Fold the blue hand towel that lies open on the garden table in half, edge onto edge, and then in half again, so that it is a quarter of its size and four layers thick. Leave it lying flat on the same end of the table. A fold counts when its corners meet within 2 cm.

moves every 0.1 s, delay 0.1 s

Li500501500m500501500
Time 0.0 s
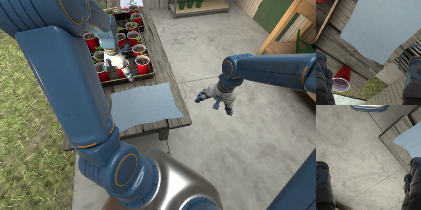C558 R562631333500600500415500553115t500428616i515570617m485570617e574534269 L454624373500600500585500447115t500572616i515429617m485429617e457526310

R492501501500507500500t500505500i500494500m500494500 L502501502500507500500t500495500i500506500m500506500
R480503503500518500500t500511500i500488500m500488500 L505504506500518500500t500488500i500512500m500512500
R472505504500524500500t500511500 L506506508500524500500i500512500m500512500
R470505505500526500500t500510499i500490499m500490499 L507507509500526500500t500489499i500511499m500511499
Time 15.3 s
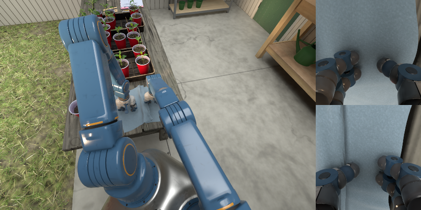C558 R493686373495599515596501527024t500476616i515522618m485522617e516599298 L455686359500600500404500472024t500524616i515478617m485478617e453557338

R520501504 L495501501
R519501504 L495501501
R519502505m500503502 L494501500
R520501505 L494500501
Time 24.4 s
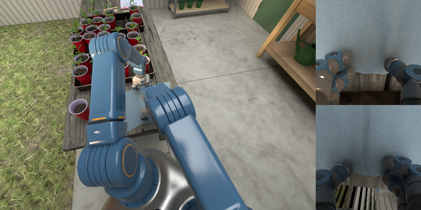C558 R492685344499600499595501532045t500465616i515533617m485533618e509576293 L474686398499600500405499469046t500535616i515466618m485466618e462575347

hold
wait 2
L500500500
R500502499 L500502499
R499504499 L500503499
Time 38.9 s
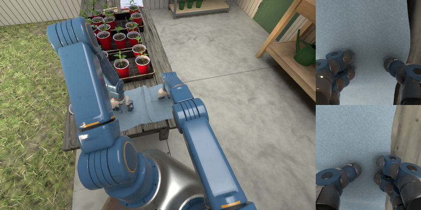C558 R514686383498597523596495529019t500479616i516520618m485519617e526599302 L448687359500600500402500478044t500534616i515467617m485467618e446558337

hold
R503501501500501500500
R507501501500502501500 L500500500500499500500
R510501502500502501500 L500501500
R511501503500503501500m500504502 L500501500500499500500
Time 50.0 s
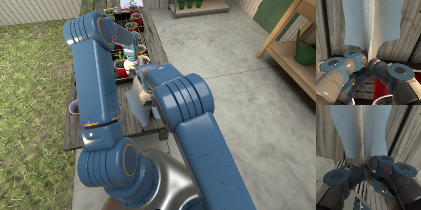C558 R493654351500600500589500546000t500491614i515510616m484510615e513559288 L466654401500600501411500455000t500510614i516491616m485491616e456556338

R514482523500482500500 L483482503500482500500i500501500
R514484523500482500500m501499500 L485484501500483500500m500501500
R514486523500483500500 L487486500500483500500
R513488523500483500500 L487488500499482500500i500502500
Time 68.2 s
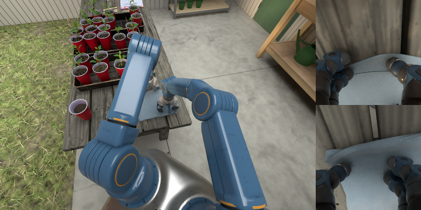C558 R515687360500600500400500500050t500463616i515535617m485535618e541587303 L486687396501600500599499512050t500537616i516464617m485465617e490574345

Lm501497500
R500499500t500500499 L500500500
R500490500m500501500 L500496500
R499478499 L500490499
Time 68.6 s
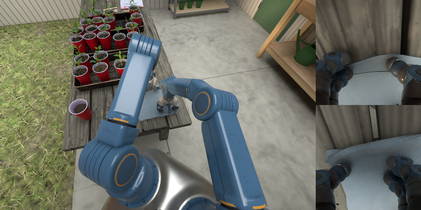C558 R515686360501600500400501499049t500463616i515535617m485535617e541586303 L486686395501600499599499512051t500537616i516464617m485464617e490574345

R494466497500498500500 L501478497501499500500m499500500
R487461493500495500500t500500501 L502469494501498500500m499501500
R477466487500491500500 L503466490500496500500
R469475482500488500500 L504468487500494500500
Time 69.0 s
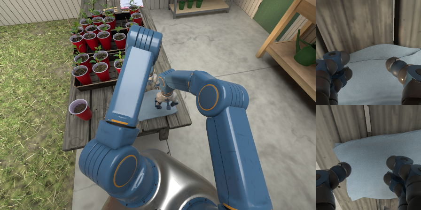C558 R511671358500600500400500494050t500463616i515535617m485536618e542576301 L487676394501600501599499515051t500537616i516464617m485463617e491566342

R468484482500488499500 L505473487500494500500m500501500
R472490484500489499500 L504479489500495500500
R483495491 L502488494500497500500
hold
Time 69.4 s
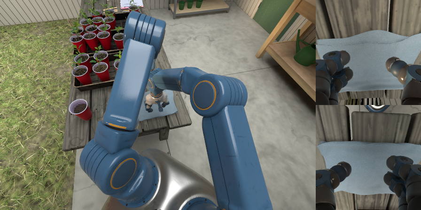C558 R498665350501600501403501477050t500463616i515535617m485536618e536568299 L489665389501600501597499523051t500537616i516464617m485464617e492555336

R500500500
hold
R503500501500499501500 L501500500
R515501512499499504500 L505502504499504500500
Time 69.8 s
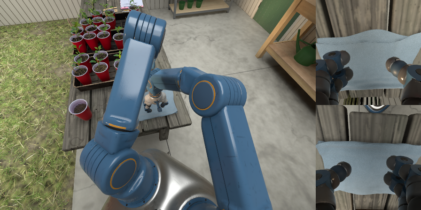C558 R498665350501600500403501477050t500463616i515535617m485536618e535567298 L489665389501600501597499523051t500537616i516464617m485464617e493554335

R529504523498499506500 L510506509499509500500
R537510529498499508500 L513513513500511500500
R538516530498500509500 L514519512500511500500
R532523525498500507500 L511525510500510500500
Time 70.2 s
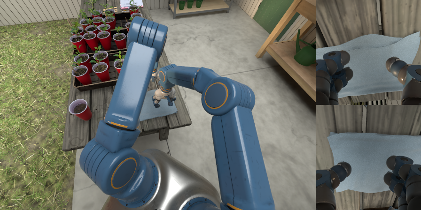C558 R511668361491600497403491476050t500463616i515535617m485536618e545575301 L493669393501600500599499510051t500537616i516464617m485464617e494559338

R524528518499499505500 L508530508500508500500
R513527510 L504529504t500499500
R505524504 L501524501
R500519500 L500518499
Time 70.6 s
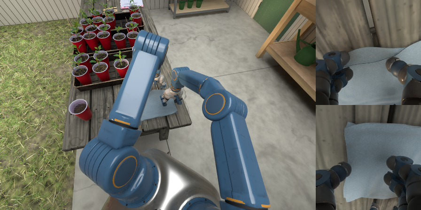C558 R519680367485599495405484475050t500463616i515535617m485536618e550591303 L496682396501600499600499501050t500537616i516464617m485464617e495570342

R500514499 L500514499
R500507500 L500507500
hold
hold
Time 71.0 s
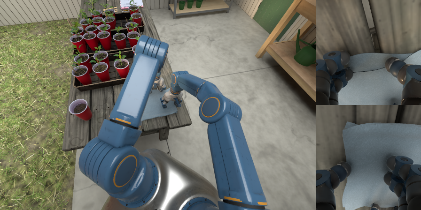C558 R520685368485599496404484475050t500463616i515535617m485536618e549597304 L496687396501600500600499501050t500537616i516464617m485464617e495575344

Lt500501500
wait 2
R500501499
L500501500500501500500
R500500500
R499500500 Lt500500501
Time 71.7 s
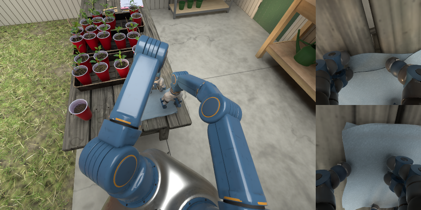C558 R520685368485599496404484475050t500463616i515535617m485536618e549597304 L496687396501600500600499500050t500537616i516464617m484465617e495575344

R499501500
Lm501500501
hold
Lt500501500
hold
Rt500500499
R500501499
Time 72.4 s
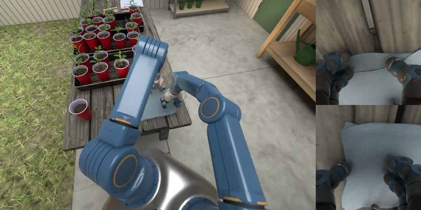C558 R520685368485599496404484475050t500463616i515535617m485536618e549597304 L496687396501600500600499500050t500537616i516464617m485465618e495575344

R501501497 Lm500499500
R502501495
R502501495
R502501495t500499501
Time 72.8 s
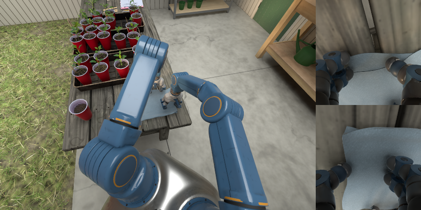C558 R520686366485599496404485475049t500464615i515535617m485536618e550596304 L496687396501600500600499500050t500537616i516464617m485465617e495575344

R502501495 Lm501499500
R502501495t500498501
R502501496
hold
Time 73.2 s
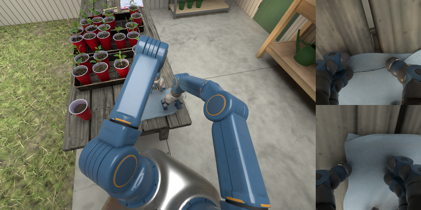C558 R521686365485599496404485475049t500464616i515535617m485536618e552593304 L496687396501600500600499500050t500537616i516464617m485465617e495575344

hold
R500501499t500497501
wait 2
R499496503
R497492506499501501500t500497501 Lt500501500
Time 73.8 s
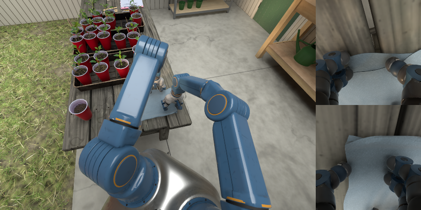C558 R521685364485599496404485475050t500463616i515535617m485536618e553593304 L496687396501600500600499500050t500537616i516464617m485465617e495575344

R494493508t500499500
R493499509t500501500
R495504507t500502499
R498507503
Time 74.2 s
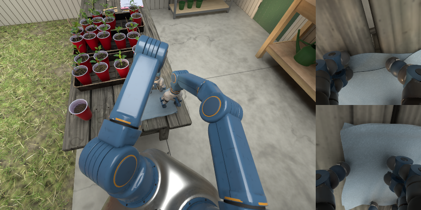C558 R519684368484599495404484476051t500462616i515535617m485536618e550595304 L496687396501600500600499500050t500537616i516464617m485465617e495575344

hold
R500501500 L500502500m500499500
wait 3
R500501500
hold
Lm500499501
